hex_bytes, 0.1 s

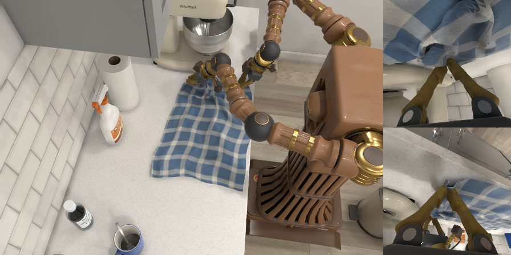R 205 1101 862, -39 92 0, 0 0 -100, 2. L 3 1100 884, -51 82 28, -47 0 -88, 2. Camera 1118, 0 86 51, 100 0 0

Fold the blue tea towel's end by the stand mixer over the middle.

7F78147D3800800800FFF7CD8147DC800800800F3F
